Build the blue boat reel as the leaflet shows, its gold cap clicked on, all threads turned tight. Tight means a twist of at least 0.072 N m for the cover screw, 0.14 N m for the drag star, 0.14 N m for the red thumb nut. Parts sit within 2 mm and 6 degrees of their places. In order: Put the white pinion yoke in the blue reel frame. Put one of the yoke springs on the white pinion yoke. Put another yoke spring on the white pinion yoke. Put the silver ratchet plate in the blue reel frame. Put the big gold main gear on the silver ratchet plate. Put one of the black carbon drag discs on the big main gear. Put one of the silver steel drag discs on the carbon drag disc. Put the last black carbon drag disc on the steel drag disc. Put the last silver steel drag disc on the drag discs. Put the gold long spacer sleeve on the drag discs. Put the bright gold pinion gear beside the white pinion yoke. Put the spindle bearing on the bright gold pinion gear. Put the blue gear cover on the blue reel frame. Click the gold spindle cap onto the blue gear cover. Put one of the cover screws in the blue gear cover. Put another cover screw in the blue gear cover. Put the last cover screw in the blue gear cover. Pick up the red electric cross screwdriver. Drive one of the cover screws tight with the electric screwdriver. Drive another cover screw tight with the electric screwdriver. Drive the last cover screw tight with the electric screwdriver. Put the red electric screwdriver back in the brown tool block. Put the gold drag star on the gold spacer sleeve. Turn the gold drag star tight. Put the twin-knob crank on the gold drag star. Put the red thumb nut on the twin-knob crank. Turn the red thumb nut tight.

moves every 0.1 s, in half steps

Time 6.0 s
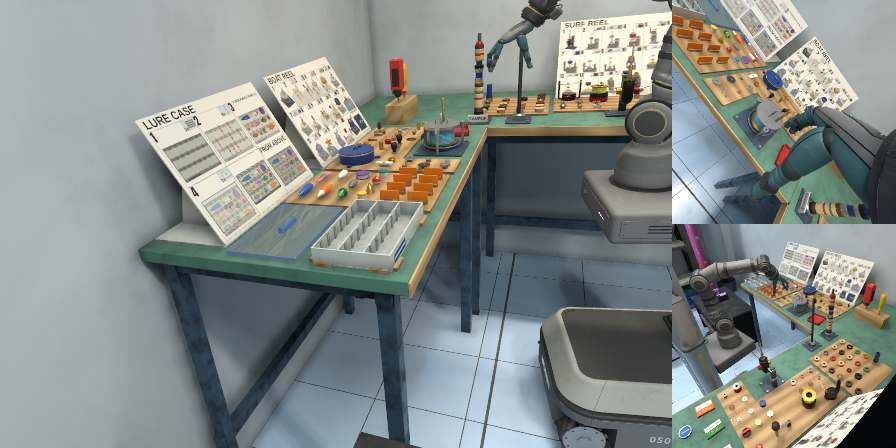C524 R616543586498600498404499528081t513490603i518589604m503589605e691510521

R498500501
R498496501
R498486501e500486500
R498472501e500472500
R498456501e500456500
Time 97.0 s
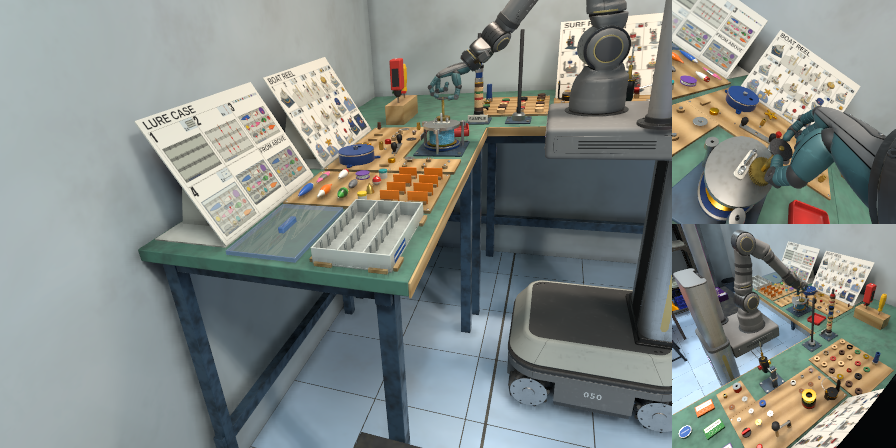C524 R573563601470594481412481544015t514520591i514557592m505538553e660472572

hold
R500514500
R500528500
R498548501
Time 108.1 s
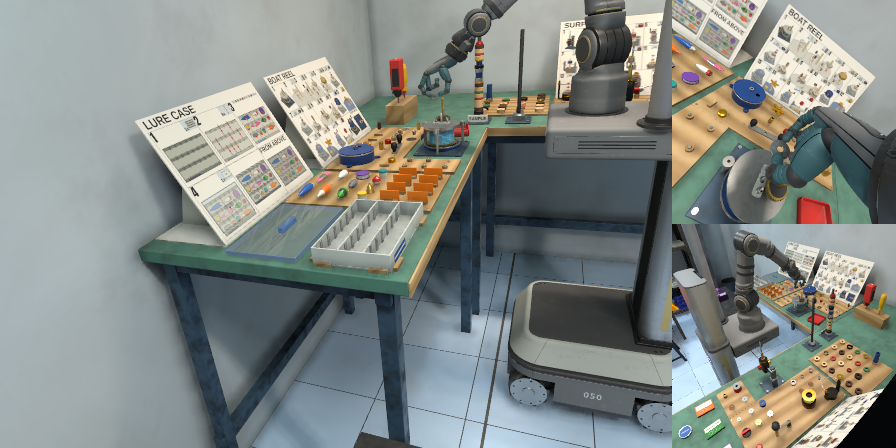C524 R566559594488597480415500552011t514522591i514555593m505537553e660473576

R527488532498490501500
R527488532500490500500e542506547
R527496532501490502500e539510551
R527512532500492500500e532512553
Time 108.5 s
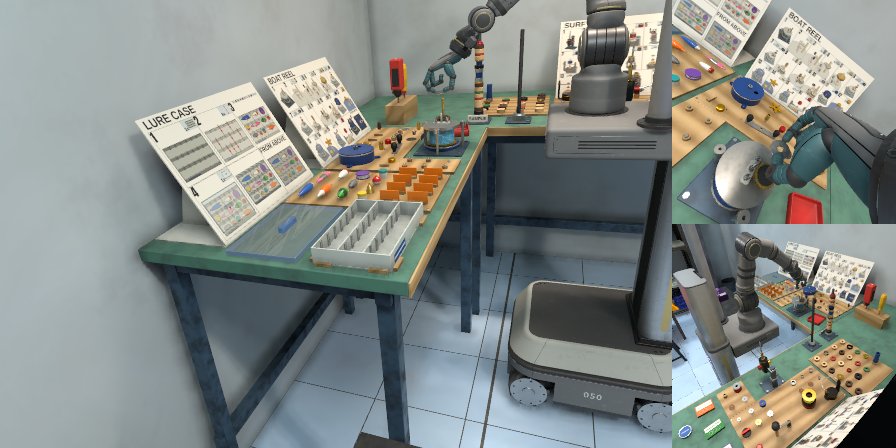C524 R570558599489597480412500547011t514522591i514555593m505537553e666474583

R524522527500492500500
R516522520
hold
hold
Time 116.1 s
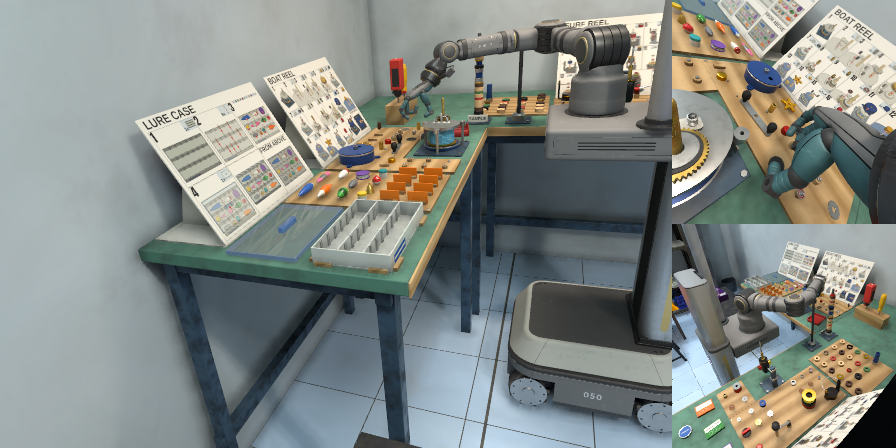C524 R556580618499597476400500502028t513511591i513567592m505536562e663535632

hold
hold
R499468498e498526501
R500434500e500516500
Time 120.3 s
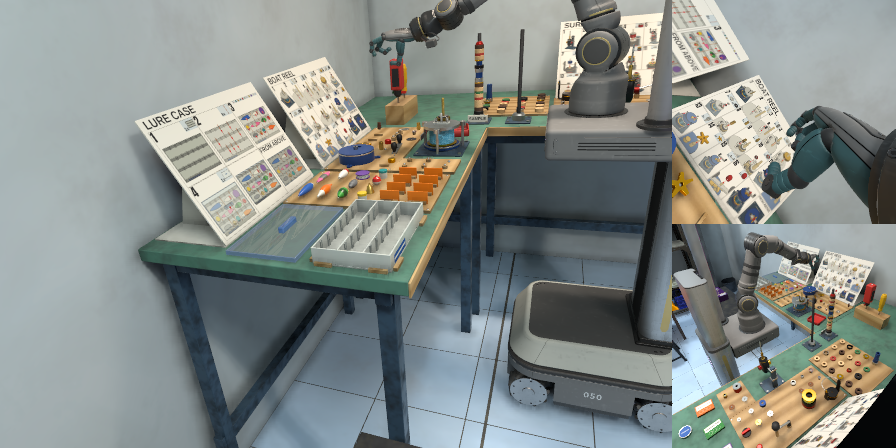C524 R533534607454585525415449517028t513511591i513567592m505536562e649477580

R550580519465486452500
R564570529461496449500
R570548539456508453500e492502496
R567520551452520462500e501502512
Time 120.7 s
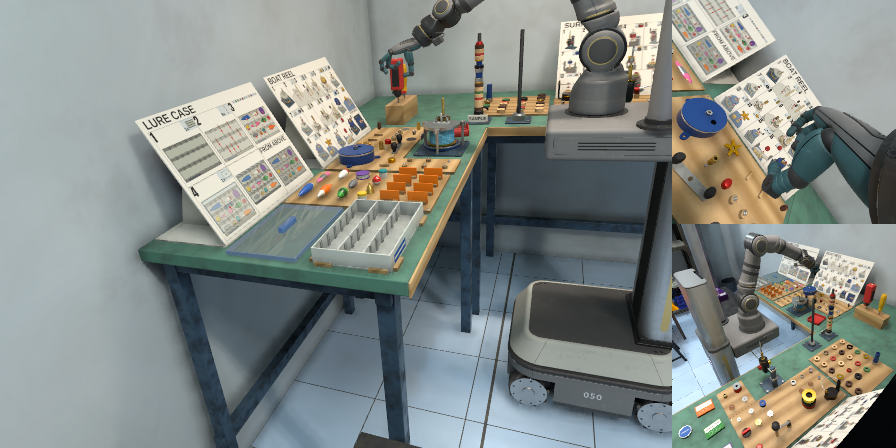C524 R542545611477597505406476523028t513511591i513567592m505536562e647477578

R557498558455530473500e507502524
R542482558460534481500e509502528
R532478551468532485500e511502527
R528478544473528489500e510502522
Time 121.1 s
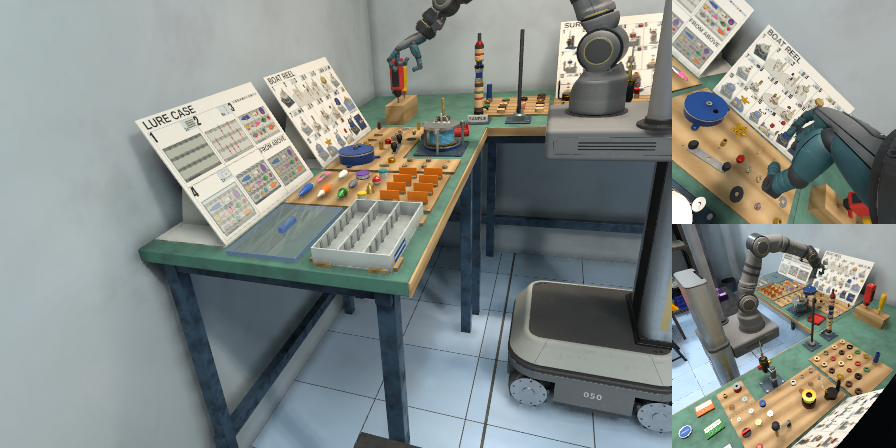C524 R550543620487598487409493541028t513511591i513567592m505536562e648478582

R523482537480524492500e510502518
R518484529485520496500e509502513
R512488521491514497500
hold
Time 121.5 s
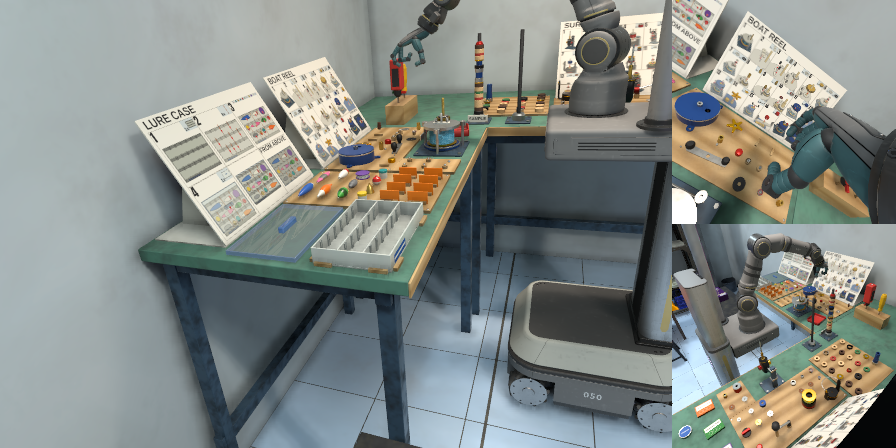C524 R552541624487597480414499551028t513511591i513567592m505536562e649478584

hold
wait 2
R500502500
R500510500e500510500
R500526500e500526500
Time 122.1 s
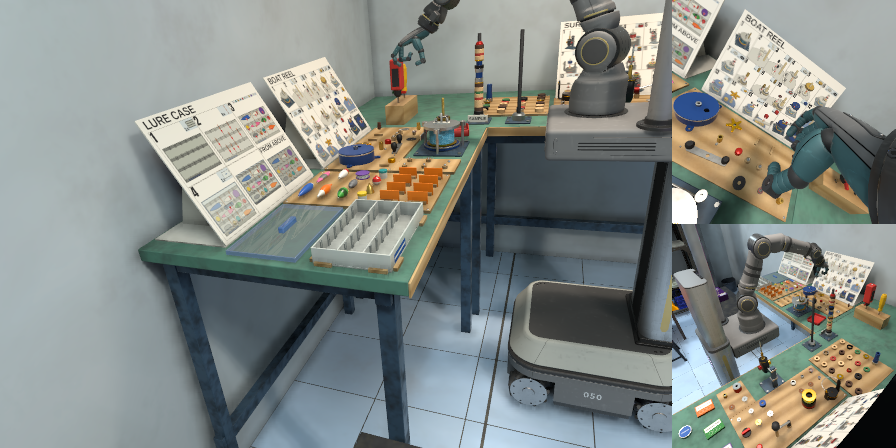C524 R553541625488597480414500552028t513511591i513567592m505536562e649478584

R501546502e500544500
R501562502e499556503
R501570502e499560503
R500566500e498560501
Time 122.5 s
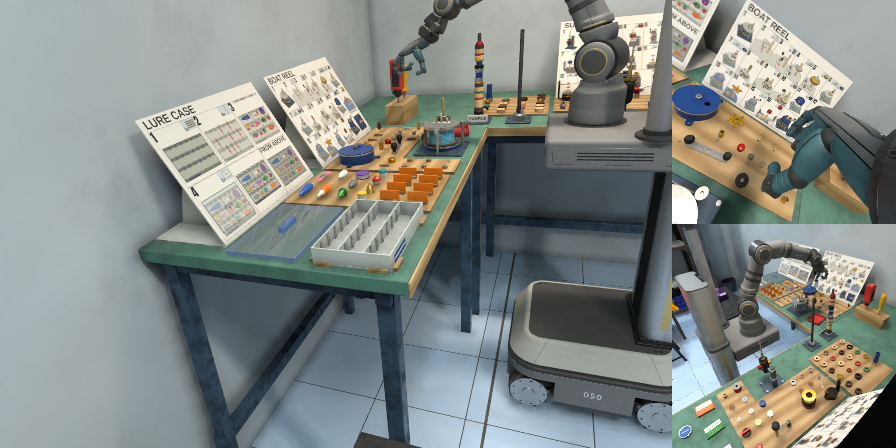C524 R553549625488597480414500552028t513511591i513567592m505536562e649485585

R500562500e498560501
R498560501e498560501
R498560501e500560500
R498558501e500560500
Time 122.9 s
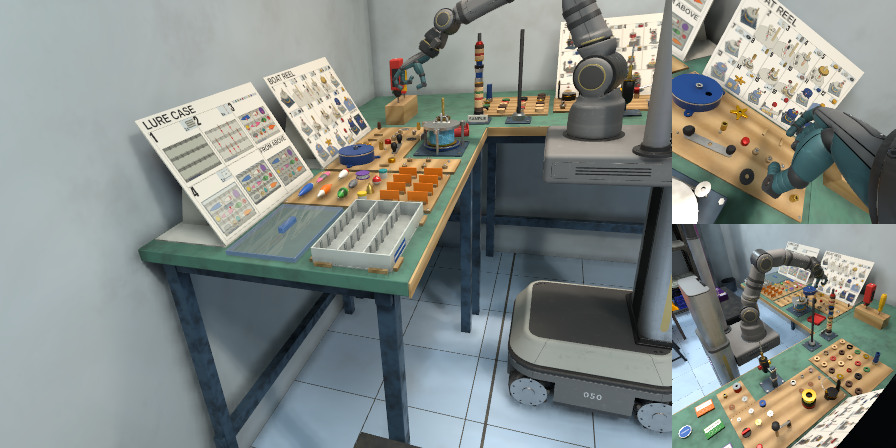C524 R553559625488597480414500552028t513511591i513567592m505536562e649495585

R500550500e501558497
R500534500e502546496
hold
hold
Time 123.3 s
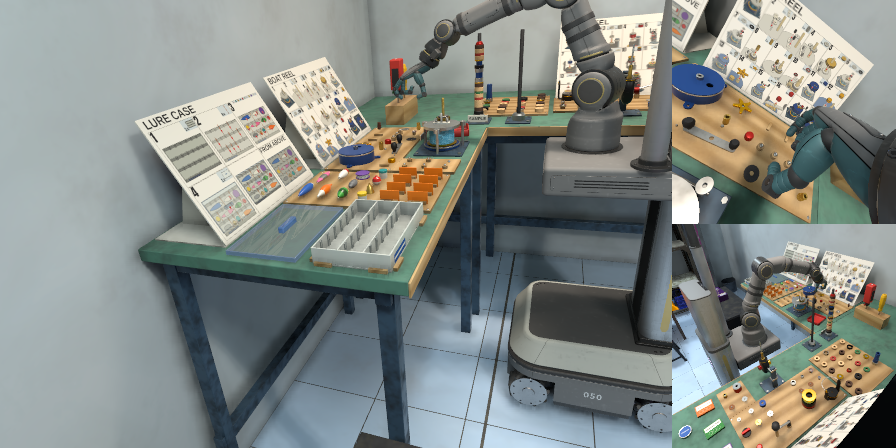C524 R553565624488597480414500552028t513511591i513567592m505536562e649502584

hold
hold
R499506503
R499516503
R501552504
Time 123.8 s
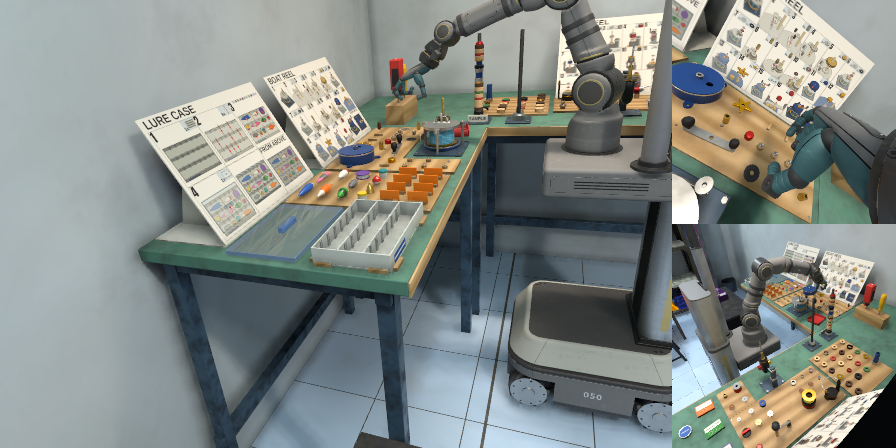C524 R553566625488597480414500552028t513511591i513567592m505536562e649503585

R499590506
R499620506
R498628504500502500500
R499614503
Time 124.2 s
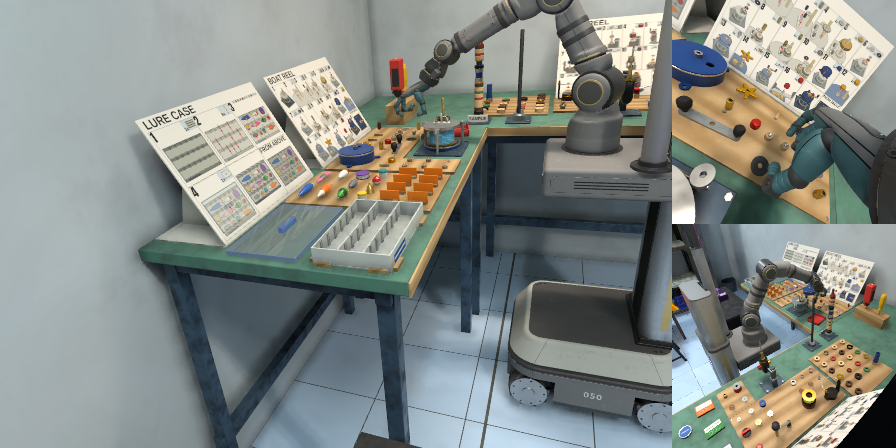C524 R552582625488597480414500552028t513511591i513567592m505536562e646506589

R501592502
R501560502
R501532502
hold
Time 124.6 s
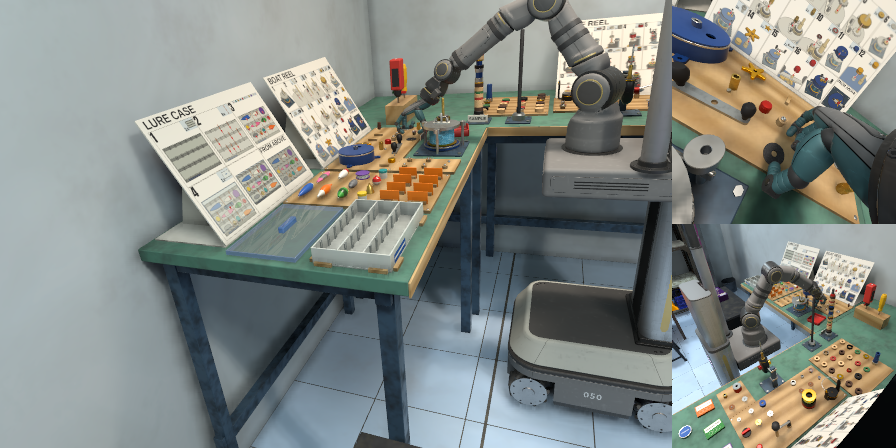C524 R552593626487597480415500552028t513511591i513567592m505536562e643509593

hold
hold
hold
R498510501
R498520501
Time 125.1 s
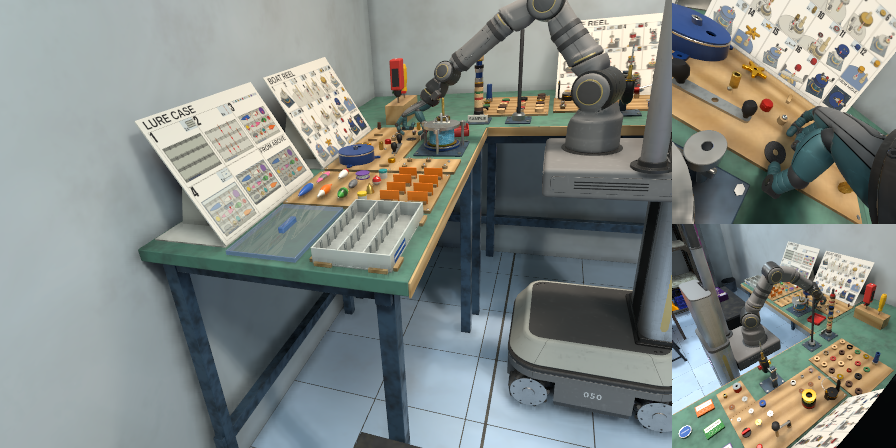C524 R552594626487597480415500552028t513511591i513567592m505536562e643509593

R498520501
hold
R500506500
hold
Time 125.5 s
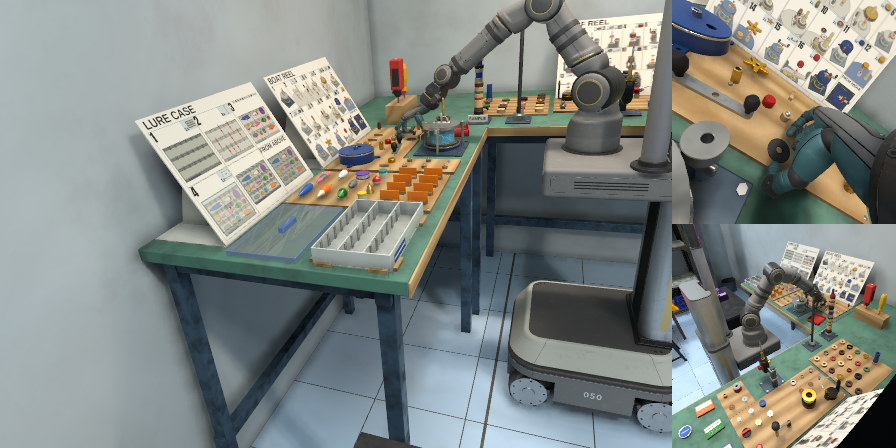C524 R552597626487597480415500552028t513511591i513567592m505536562e642510594

hold
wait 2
R500502500
hold
R500504500
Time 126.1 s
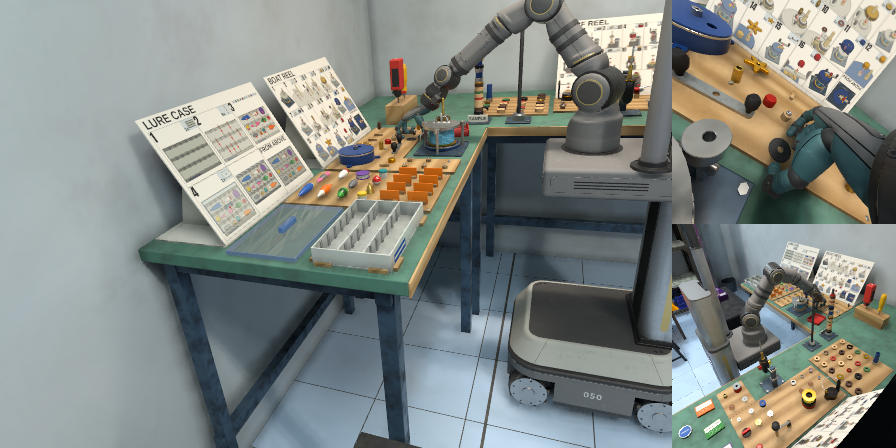C524 R552597626487597480415500552028t513511591i513567592m505536562e642510594

R500504500t500503500i500497500
Rt501506500i501495500
Ri501495500
R498504501i501495500
Ri500495500
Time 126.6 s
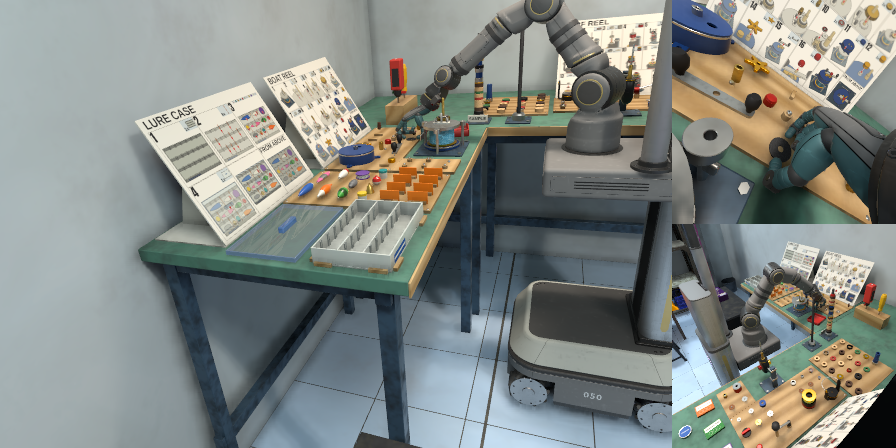C524 R552597626487597480415500552021t514516591i514562592m505536562e642510595

Ri500495500
Rt499496500i500495500
Ri501495500
Ri501495500
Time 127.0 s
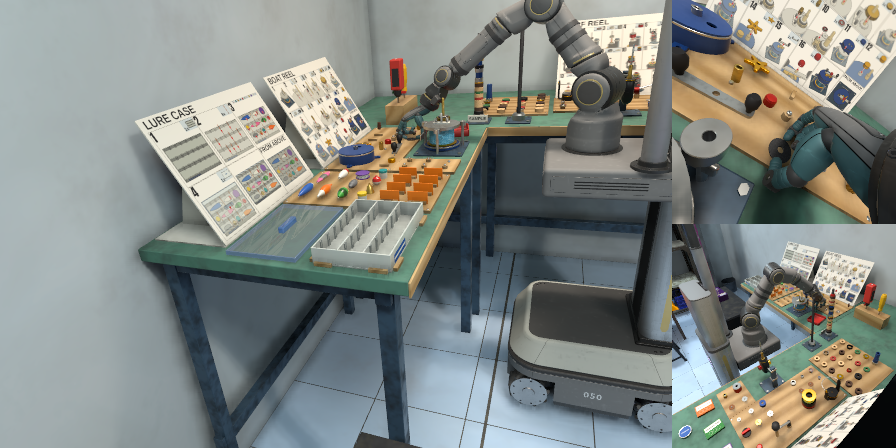C524 R552597626487597480415500552019t514515590i514557592m505536562e641510595

Ri500495500
Ri500495500
Rt500501500i500499499
Rt500504499i500498498m500500499
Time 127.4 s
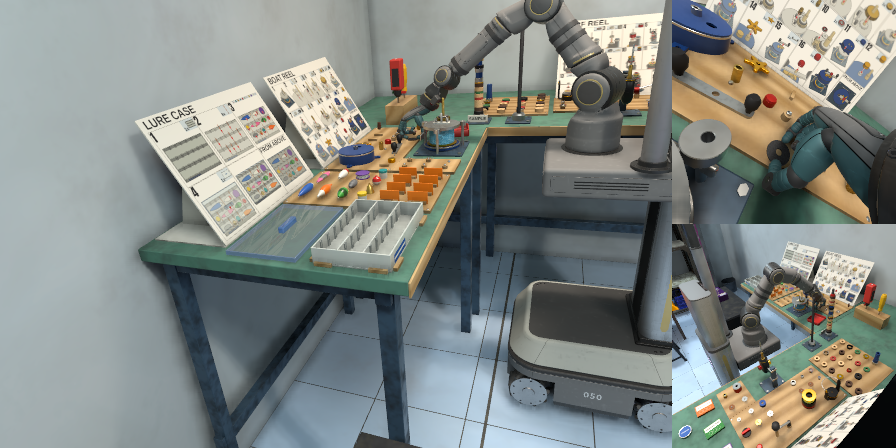C524 R552597626487597480415500552018t513514590i515553592m505536562e641510595

R500498500m500500497
R500494500t500505499i501496498
R500484500i501494498m500500497
R504464495500498500500t500502500i501495499m500500497
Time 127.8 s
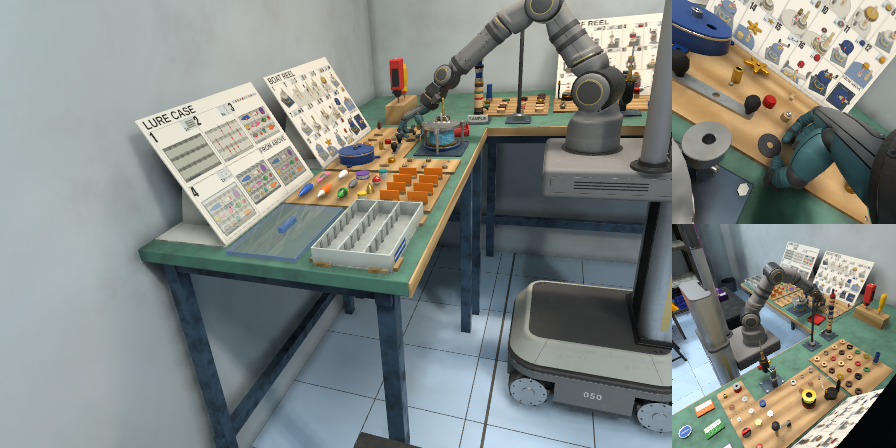C524 R552596625487597480415500552013t514519590i515551590m505536559e642510594

R509442489t500501500i500497500
R519424478500496500500t500502500i500498500m500500498
R498510504500500500500t501504500i500497501m500500505
Rt501505500i500497501
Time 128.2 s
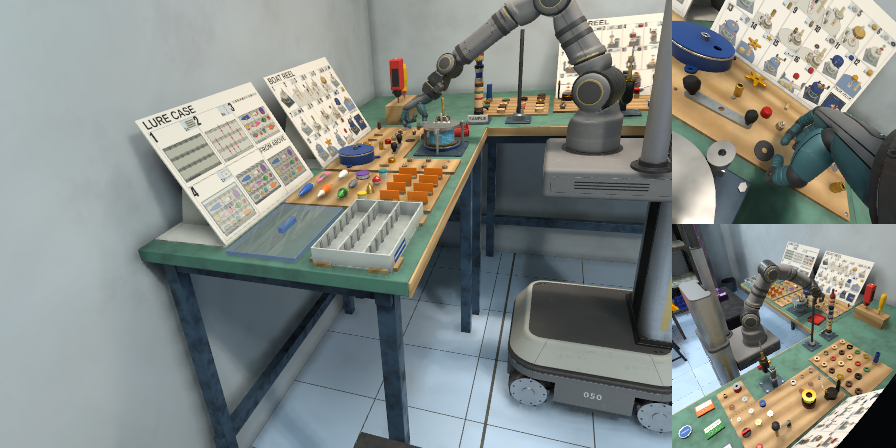C524 R553590624487597480414499551009t514521590i515548591m505536559e645506590

Ri500497501
R495518506t500505500i500496500
Rt500505500i500496500
Ri500496500
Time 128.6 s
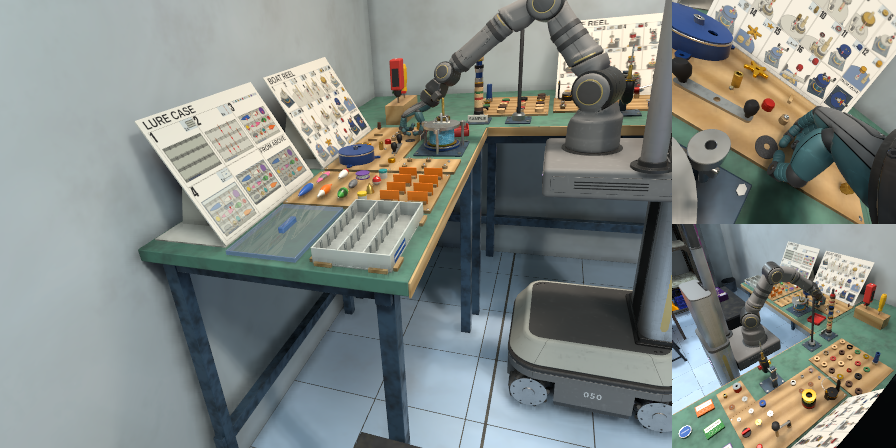C524 R552594625488597480415500552001t514526590i516544592m505536562e642509593

Rt500504500
Rt500504500
R500490500500492500500t500505500
R499476498500480500500t500503500i499504500
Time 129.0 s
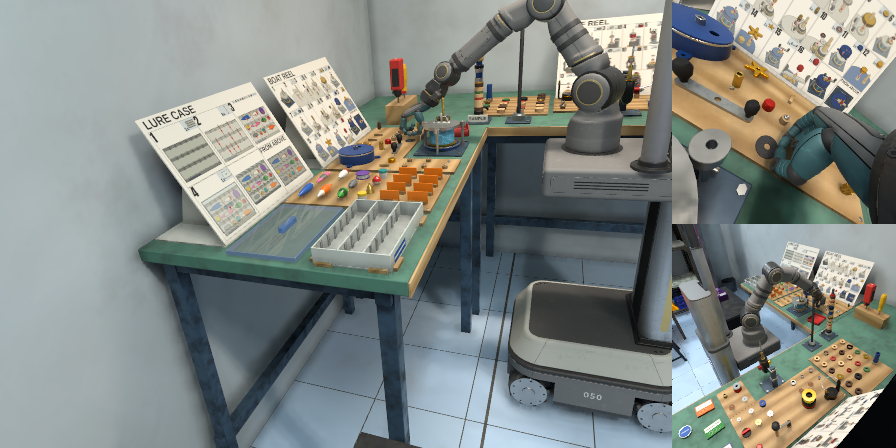C524 R552594625488597480414500550000t514531590i516542592m505536562e643509593

R497472495500454500500t500496500i499511500
R493478493500426500500t499489500i498515500
R492488491500404500500t499485501i498518500
R492496491498394501500t498485501i498516500
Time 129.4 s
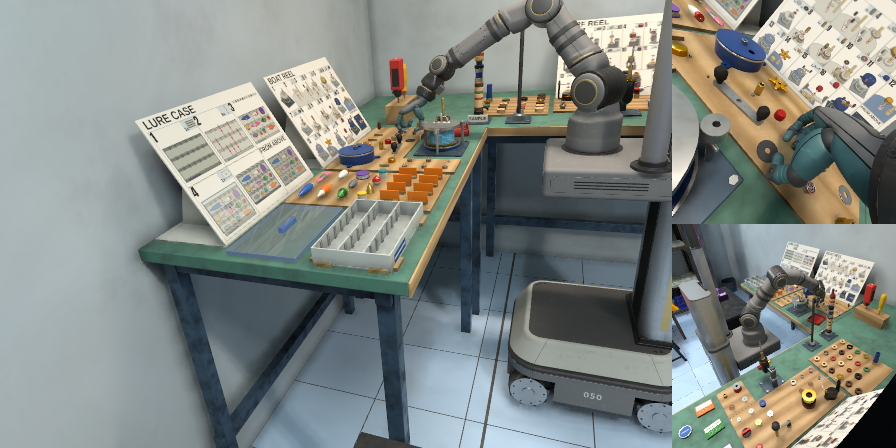C524 R551591623497597478401501515015t514520591i514559592m505537562e645512601

R493508490498408501500t499489501
R493520490498432501500t499493499
R496524491498460501500t500497499
hold
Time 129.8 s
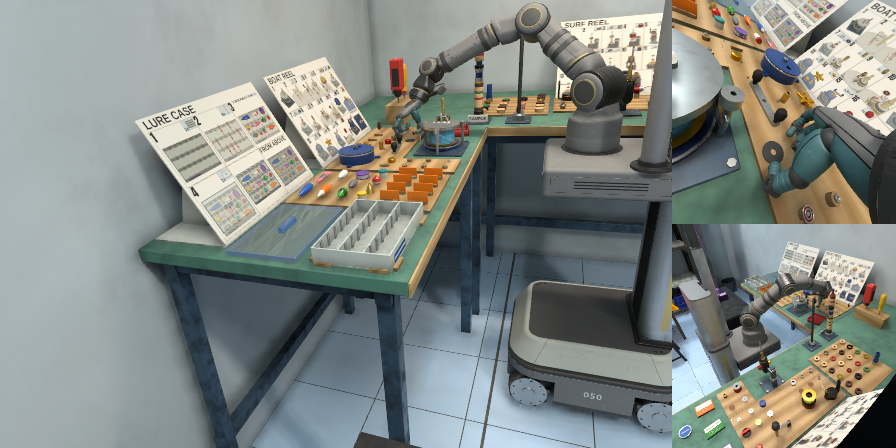C524 R550594621505597477402500479027t513512591i513567592m505537562e642522610

hold
R499502498
hold
hold
R500508500
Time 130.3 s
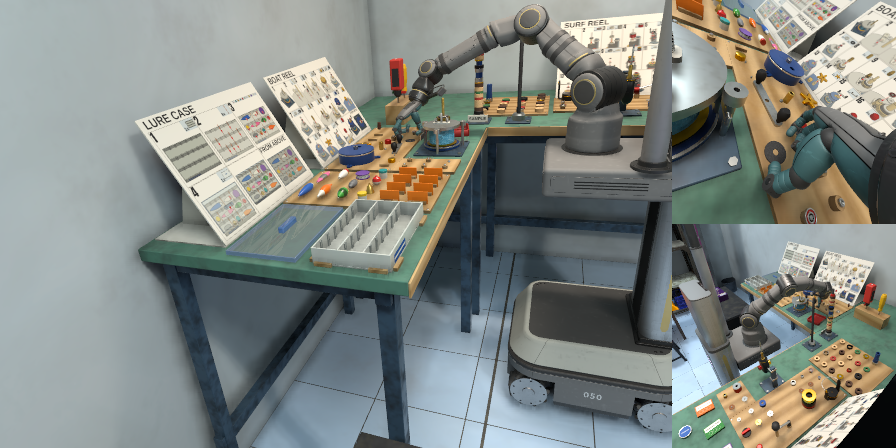C524 R550594620505597477403500477028t513512590i513567592m505537562e641523611

R501516497
R501516497
hold
R500504500
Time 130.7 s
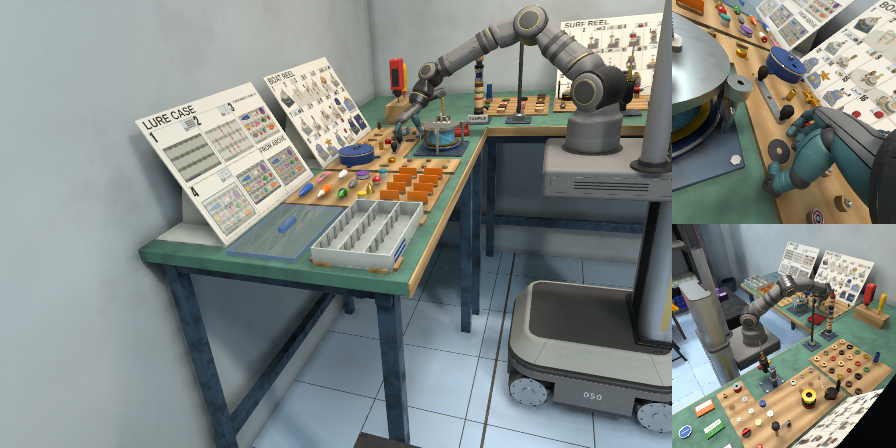C524 R550596620505597477403500477028t513512590i513567592m505537562e641523611

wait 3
R500500500
R500502500
hold
R502504499
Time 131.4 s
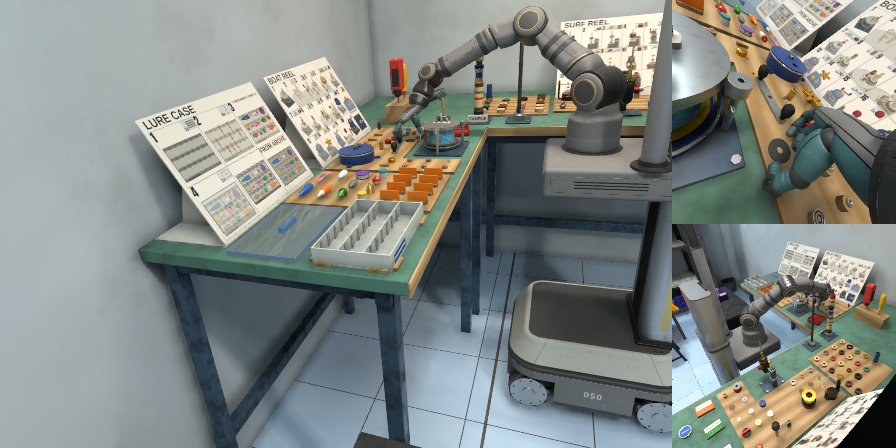C524 R550597620505597477403500477028t513512590i513567592m505537562e641524611

R502504499t501504500i501495500
hold
hold
Rt500503500i500495500
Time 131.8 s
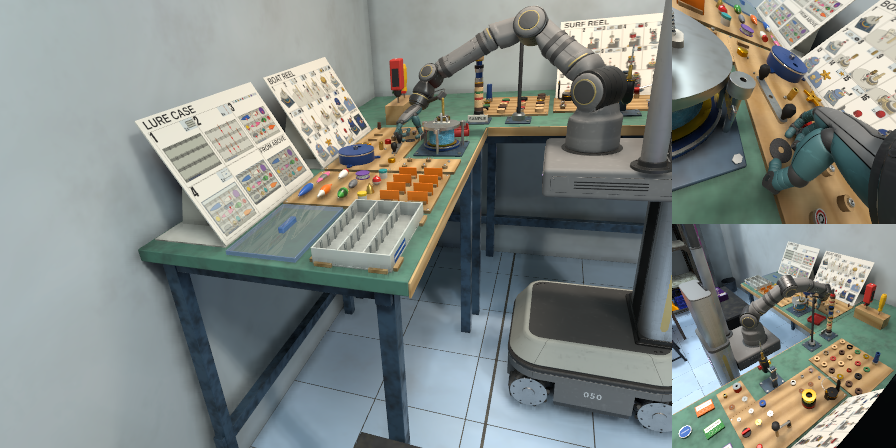C524 R550597620505597477403500477022t514515590i514563592m505537562e641524612

Ri500495500
R500502500t500502500i500495500
R500504500t500502500i501495500
Rt500503500i500495500
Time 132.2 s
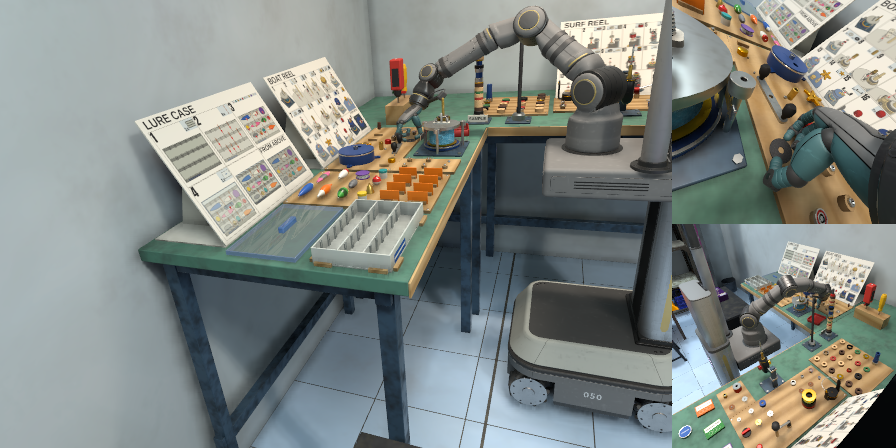C524 R550597620505597477403500477017t514517590i514557591m505537562e641524612

R498502501t500504500i500495500
Rt500501500i500499500
Rt500503500i501497499m500500499
R500504500t500503499m500500497
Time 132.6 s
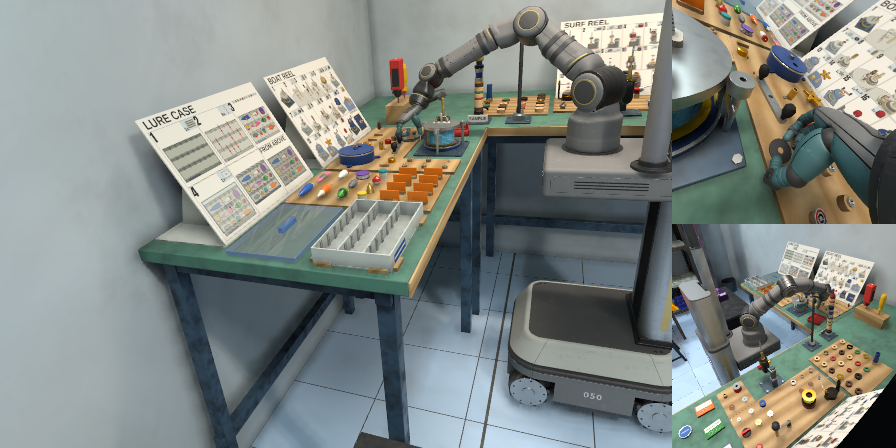C524 R550597620505597477403500477016t514518591i515556592m505537562e641524612

Rt500504499i501495498
Rt500504499m500500497
Rm500500497
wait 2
R498494501m500500497
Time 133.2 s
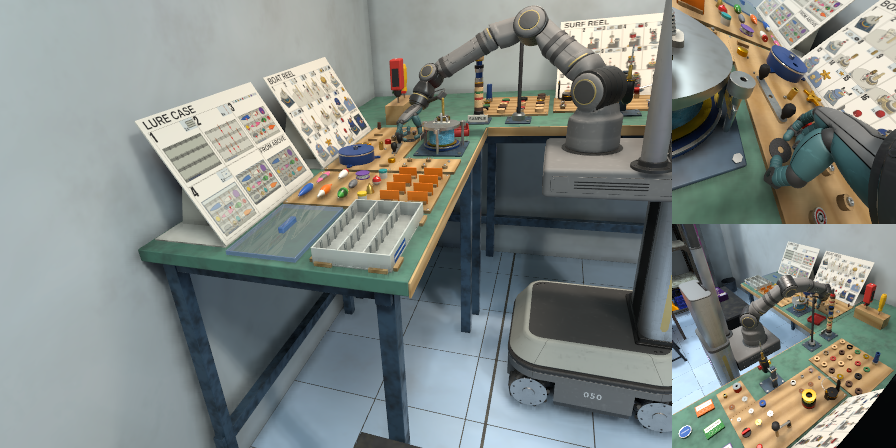C524 R550597620505597477403500477015t514519591i515557592m505537557e641524611

R499486498
R501460497
R505430494500502500500t500502498m500501498
R518406483500518500500t499501499i500496499m500501500
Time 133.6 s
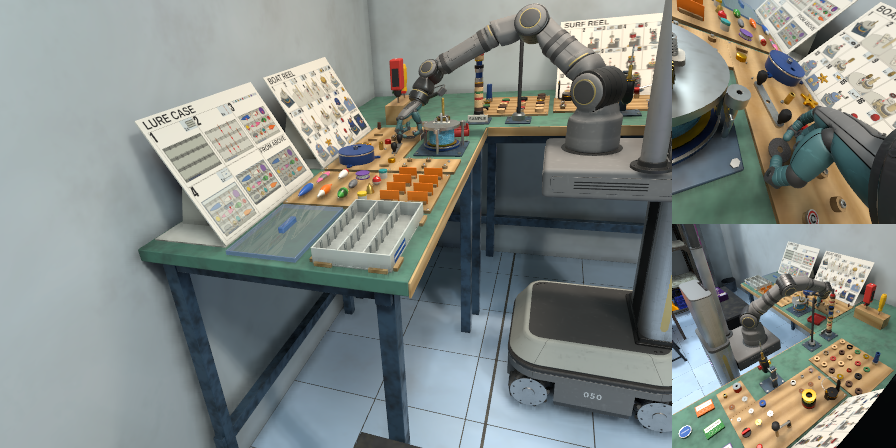C524 R550593619505597477403500477015t514519591i515557592m505537554e642522610

R533392470500534500500m500500501
R548388460500550500500m500500502
R555390453500558500500t500502499
R560394449500562500500m500500501
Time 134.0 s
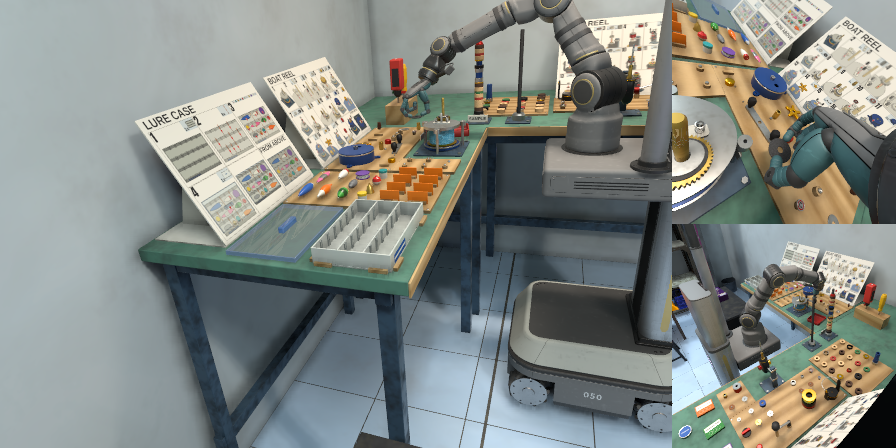C524 R556576615500597477400499499015t514519591i514556592m505537556e651507597

R563400447499562498500t500503498i501495498
R569410441499562498500m500500499
R571428437499560498500t500504498i501494498
R563466443499546498500m500500498
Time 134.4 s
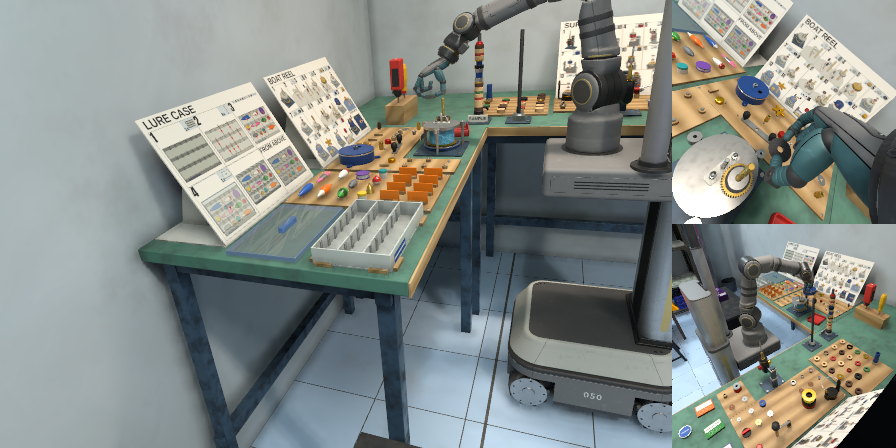C524 R566561606492597478405500532015t514519591i514557592m505537555e662498571

R548500457500530500500m500500498
R529516475
Rt500502498i501495497
R507508495499502498500t500501499i501496498
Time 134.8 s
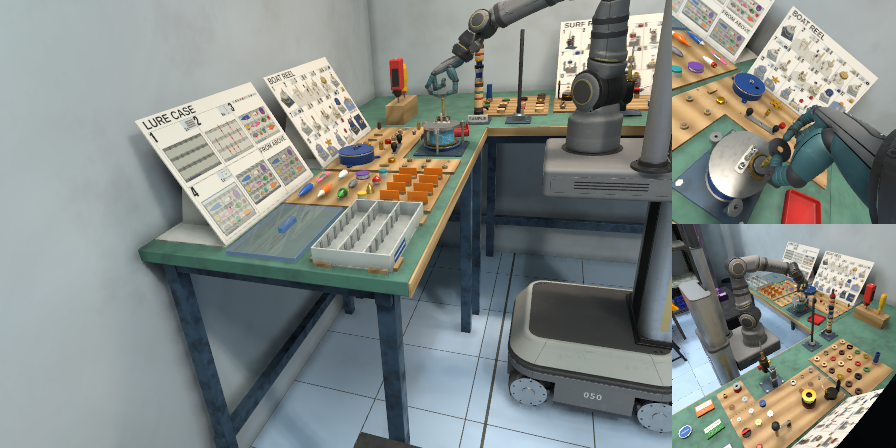C524 R572561601489597479410499544015t514520591i514557592m505537553e666498558

Rt499501499m500500502
hold
Rm500500503
hold
